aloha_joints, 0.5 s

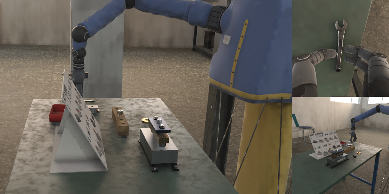R joints 106 52 -129 95 -67 4 -129, 766 -492 16, -1 -8 -100, -17 -98 8, 21, tips 0 -22 159, 15 21 160, -15 21 160. Torso joints 725. Base. Camera 1184 1355 604, -39 -88 -29, -92 39 5
[1.851, 0.903, -2.246, 1.651, -1.165, 0.078, -2.254, 0.13, 0.000, -0.022, 0.159, 0.015, 0.021, 0.160, -0.015, 0.021, 0.160, 0.725, 0.000, 0.000, 0.000]

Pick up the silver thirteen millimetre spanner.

[1.824, 0.902, -2.231, 1.642, -1.160, 0.067, -2.249, 0.13, 0.000, -0.023, 0.159, 0.015, 0.021, 0.160, -0.015, 0.021, 0.160, 0.724, 0.000, 0.000, 0.000]
